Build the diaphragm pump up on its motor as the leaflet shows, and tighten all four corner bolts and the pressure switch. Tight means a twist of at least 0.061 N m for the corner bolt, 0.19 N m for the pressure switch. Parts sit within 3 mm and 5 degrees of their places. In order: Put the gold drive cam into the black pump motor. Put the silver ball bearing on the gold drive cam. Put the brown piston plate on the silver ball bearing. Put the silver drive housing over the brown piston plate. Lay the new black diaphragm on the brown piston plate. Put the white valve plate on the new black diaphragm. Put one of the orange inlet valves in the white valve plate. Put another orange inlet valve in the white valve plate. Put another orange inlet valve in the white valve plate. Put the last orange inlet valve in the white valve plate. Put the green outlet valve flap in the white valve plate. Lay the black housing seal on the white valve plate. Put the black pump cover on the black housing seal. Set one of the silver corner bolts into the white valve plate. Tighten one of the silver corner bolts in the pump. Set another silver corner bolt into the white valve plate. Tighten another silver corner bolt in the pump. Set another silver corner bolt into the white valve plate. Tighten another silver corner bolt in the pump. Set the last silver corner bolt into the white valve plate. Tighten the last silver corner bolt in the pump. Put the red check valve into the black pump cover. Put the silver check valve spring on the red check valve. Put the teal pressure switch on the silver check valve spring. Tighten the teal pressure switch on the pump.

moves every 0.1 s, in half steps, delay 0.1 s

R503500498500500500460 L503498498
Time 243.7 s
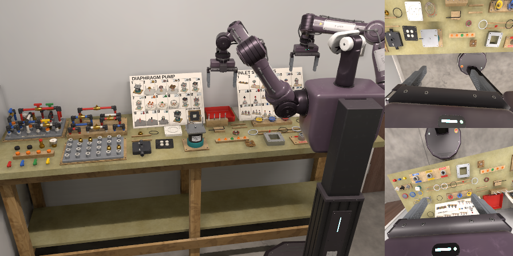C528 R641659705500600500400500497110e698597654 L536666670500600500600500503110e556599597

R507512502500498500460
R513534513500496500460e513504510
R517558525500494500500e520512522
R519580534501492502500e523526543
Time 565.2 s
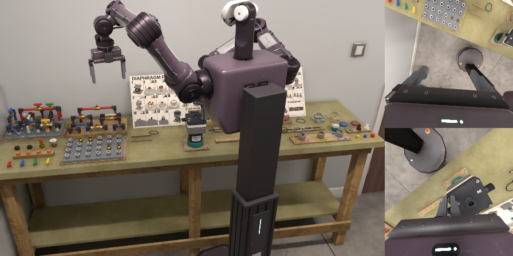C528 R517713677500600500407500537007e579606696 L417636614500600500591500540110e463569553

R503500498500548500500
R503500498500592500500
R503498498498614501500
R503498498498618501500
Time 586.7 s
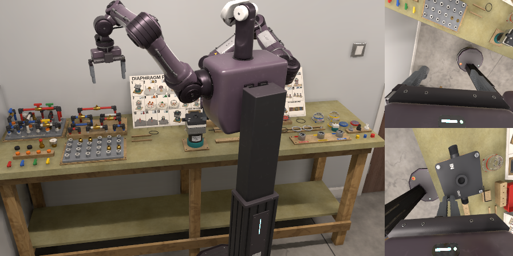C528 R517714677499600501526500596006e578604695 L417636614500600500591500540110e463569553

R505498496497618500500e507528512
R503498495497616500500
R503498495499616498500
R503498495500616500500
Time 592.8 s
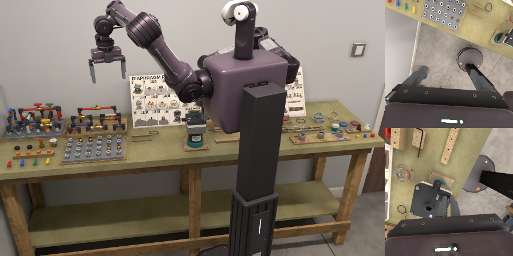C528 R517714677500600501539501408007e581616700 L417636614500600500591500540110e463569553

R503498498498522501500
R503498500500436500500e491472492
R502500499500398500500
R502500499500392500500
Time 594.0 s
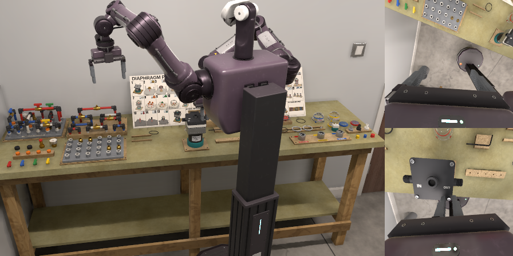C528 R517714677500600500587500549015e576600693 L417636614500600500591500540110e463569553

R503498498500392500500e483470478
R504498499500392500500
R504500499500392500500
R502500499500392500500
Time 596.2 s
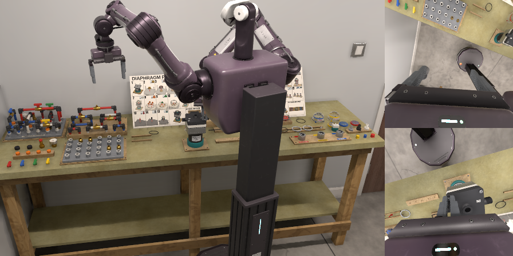C528 R518714677500600501403500524006e571591687 L417636614500600500591500540110e463569553

R502498496498618501500
R502498496500618503500
R502498496500618503500
R502498496498618501500e513530520
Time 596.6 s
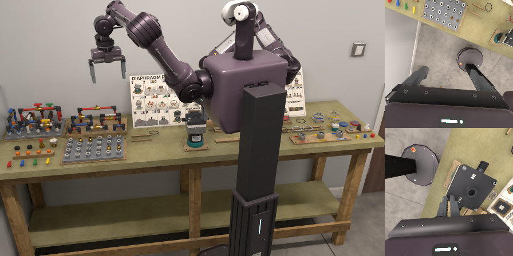C528 R518714677500600501458499591006e576599693 L417636614500600500591500540110e463569553

R502498496498618501500
R502498496498618501500
R502498496498618501500
R502498496498618501500e510528513
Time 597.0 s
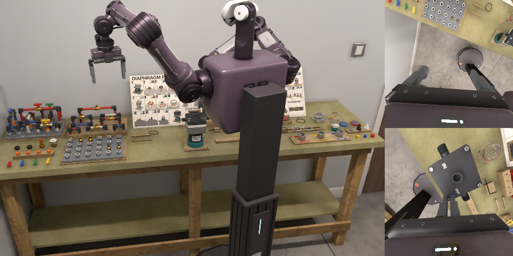C528 R517714677500600500545500589006e579606696 L417636614500600500591500540110e463569553

R502498496500618500500
R500498497500618500500
R502498499498618501500
R502498499498616501500e511532511
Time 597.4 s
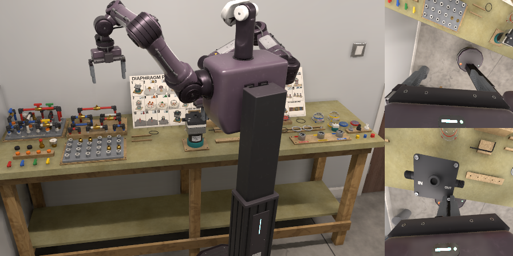C528 R517714677500600501598500519006e581613699 L417636614500600500591500540110e463569553

R502498499498616501500
R502498499500618500500e498508501
R502498499500618500500e497498500
R503498498500618500514e501504502
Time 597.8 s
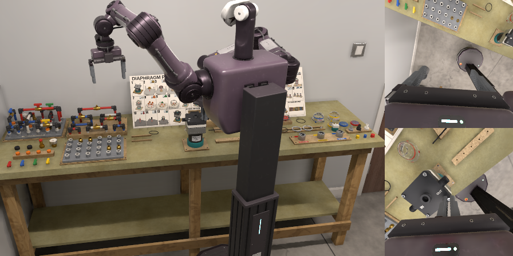C528 R517714677500600500576500435006e581616700 L417636614500600500591500540110e463569553

R503498498500618500508e500500500
R503498498498606501500e498490497
R504498499500454500500e501504502
R504498499
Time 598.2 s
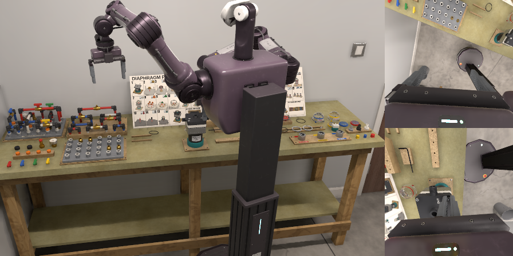C528 R517714677500600500515500401018e581616700 L417636614500600500591500540110e463569553

hold
hold
hold
R503500500500500500486
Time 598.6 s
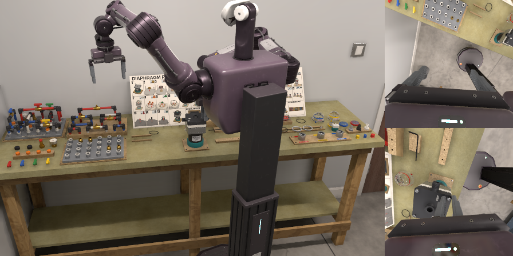C528 R517714677500600500549500413014e581617700 L417636614500600500591500540110e463569553

hold
hold
hold
hold
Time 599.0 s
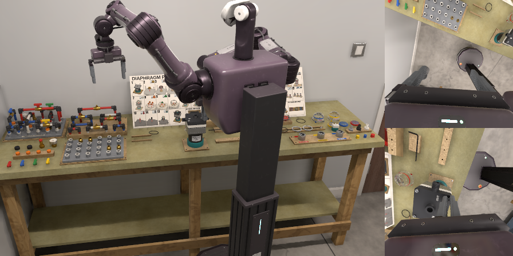C528 R517714677500600500549500413006e581617700 L417636614500600500591500540110e463569553

hold
R502500499501530502500e495490497
R504500499501558502500e493486495
R503500498500566500500
R503500498500562500500
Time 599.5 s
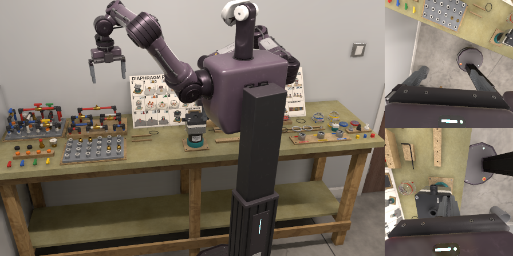C528 R517714677500600501516501401006e581615700 L417636614500600500591500540110e462569553

R503500498500540500500
hold
hold
R504500499500500500515
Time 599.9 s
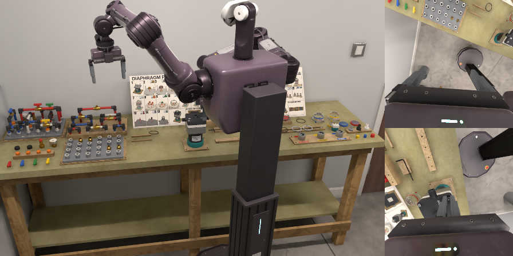C528 R517714677500600501499501400007e581617700 L417636614500600500591500540110e463569553

R504500499500500500509
hold
hold
hold
hold
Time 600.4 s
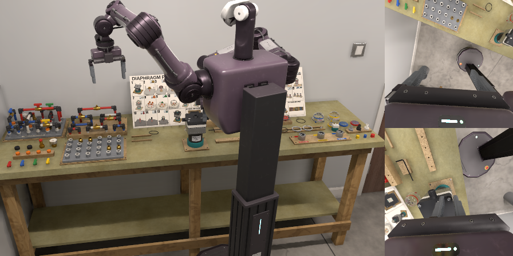C528 R518714677500600501499501400016e582617700 L417636614500600500591500540110e463569553

R502494499
R503476498e502474496
R508456501500500500503e508450491
R526446510500504500500e529452495
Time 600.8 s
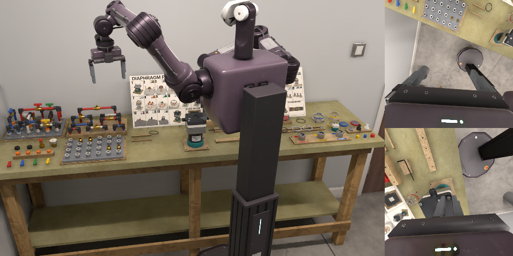C528 R518709677500600501499501400016e582611699 L417636614500600500591500540110e463569553

R546448520500508500500e555466502
R570468531498514501500e579484507
R591490538498518501500e592482501
R598498540500518500500e593478493
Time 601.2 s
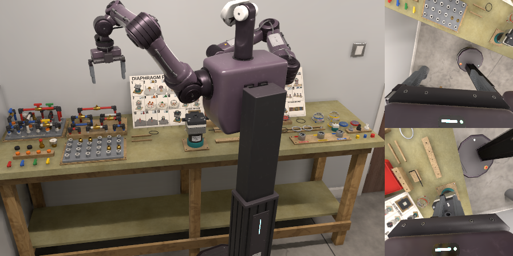C528 R532702683500600500489500401019e600606699 L417636614500600500591500540110e463569553

R598498540500518500500e595490489
R598498540500518500500e600504485
R599500539500518500500e600510478
R599508539499518498500
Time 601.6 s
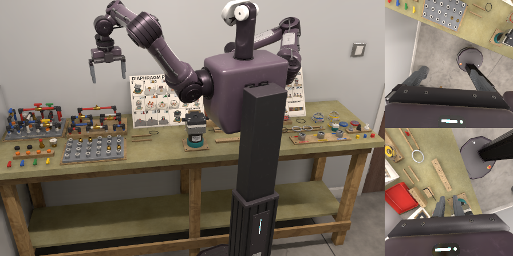C528 R554702693499600500475500403019e623605695 L417636614500600500591500540110e462569553

R598516540499518498500
R593530541502516499500
R592542539502516499500
R587550536500516500500
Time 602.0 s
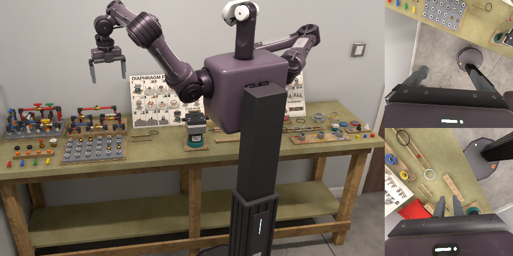C528 R574709701500600500463500407019e642613688 L417636614500600500591500540110e462569554

R578554535500516500500
R577556536502516499500e542544472
R577556536502516499500e542548469
R578558535502514499500e535544470
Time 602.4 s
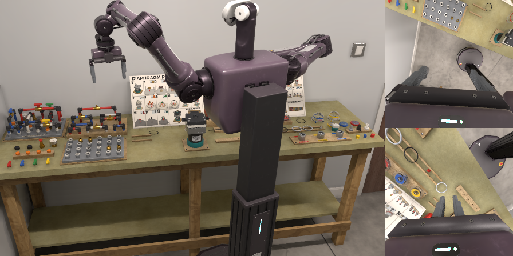C528 R592721709500600499452499412019e653623680 L417636614500600500591500540110e462569554

R580556534502514499500e530536474
R578552531500514500500e524526476
R571550526500514500500e518516481
R548542516502510499500
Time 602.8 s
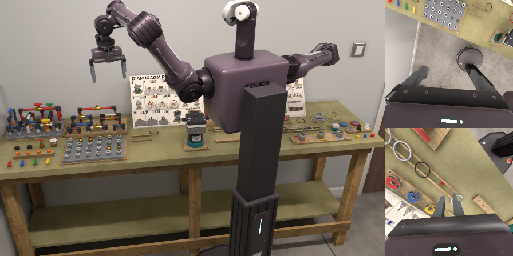C528 R609734716500600499443499418019e659630674 L417636614500600500591500540110e462569554

R525530509502506499500
R508514504
hold
hold
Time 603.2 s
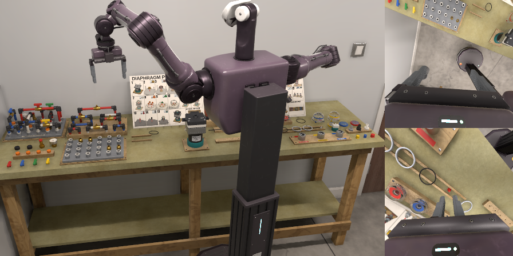C528 R612738718500600500440500420019e658630675 L417636614500600500591500540110e463569554

hold
R500500497
R500500497
R500508497
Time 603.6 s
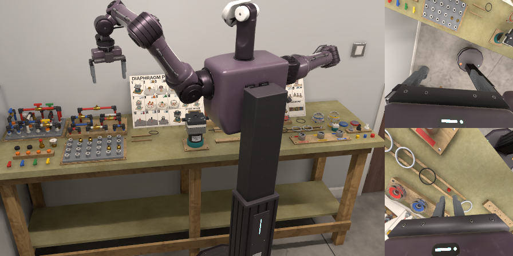C528 R612738718500600500440500420019e658630675 L417636614500600500591500540110e463569554

R500522497
R500536497
R500546497501500502500e487518513 Le498498504
R500544497
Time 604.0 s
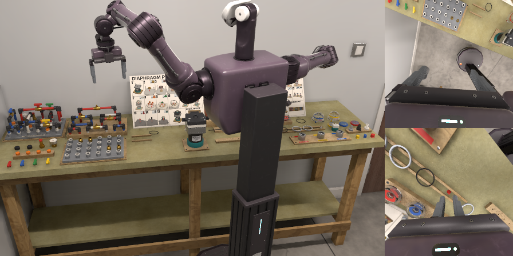C528 R612746718500600500440500420019e656633677 L417636614500600500591500540110e463569554

R500532497
R499516498
hold
hold
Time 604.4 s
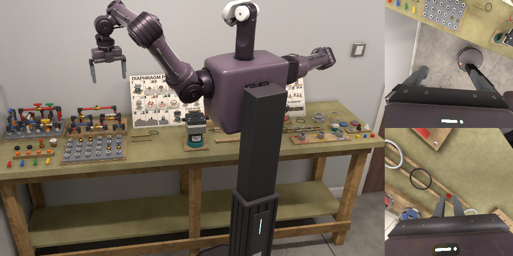C528 R612750717500600500440500420019e655634678 L417636614500600500591500540110e463569554

hold
hold
hold
R499498498
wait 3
R502502499
R502506499
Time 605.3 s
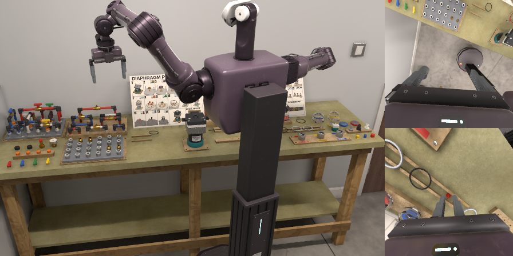C528 R612750718500600500440500420019e655634678 L417636614500600500591500540110e463569554

R502510499
R500510500
R500508500
R499508498
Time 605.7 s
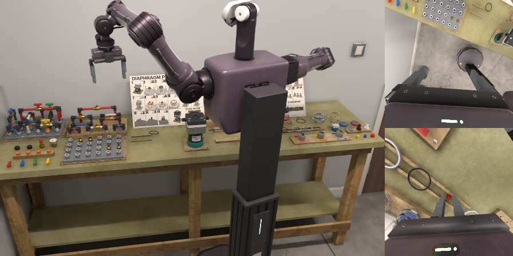C528 R612753718500600500440500420019e654635679 L417636614500600500591500540110e463569554

R499506498
R500502497
hold
hold
hold
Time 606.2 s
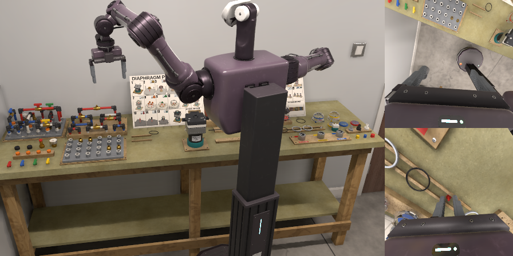C528 R612754718500600500440500420019e654635680 L417636614500600500591500540110e463569554

R500498500500500500481
hold
hold
hold
hold
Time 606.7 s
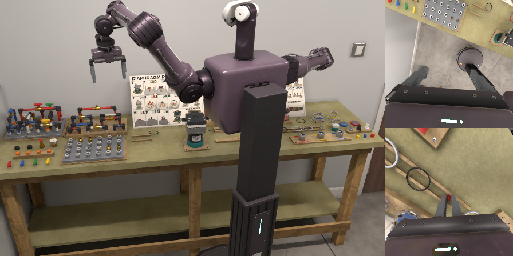C528 R611754718500600500440500420005e654635680 L417636614500600500591500540110e463569554

hold
R500486497
R502464499
R499438496500498500500
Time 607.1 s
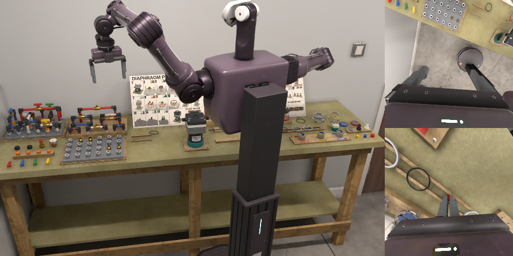C528 R611752718500600500440500420004e655634678 L417636614500600500591500540110e463569554

R494418492500496500500
R479410489499492498500
R458412485499486498500
R440420481500480500500
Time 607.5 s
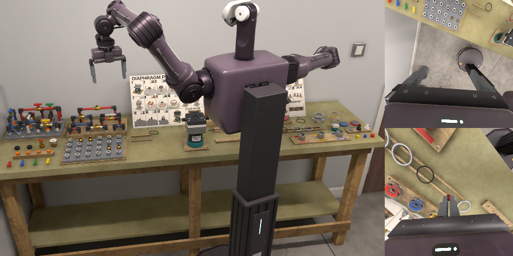C528 R608734717500600500444500417004e659631674 L417636614500600500591500540110e463569554

R426432477500474500500e474482528
R418440473499470498500e461478541
R417444472499470498500e455478546
R417444472500470500500e455476543
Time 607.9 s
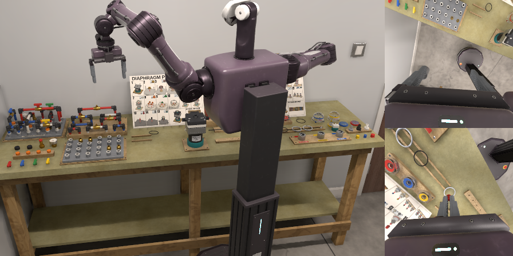C528 R591719712500600500462500407004e652627681 L417636614500600500591500540110e462569554

R414444471498470501500e446462545
R414448471498470501500e433444545
R417450472500470500500e424432539
R415454470500470500500e422438533
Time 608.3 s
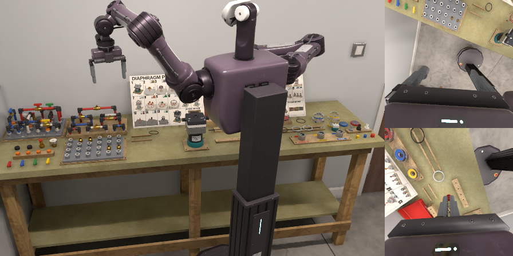C528 R572707706500600500485500401004e638615691 L417636614500600500591500540110e463569554

R411460468500468500500e415442528
R408470468498466501500e410454525
R406478467498466501500e405468521
R403486467500466500500e401480520
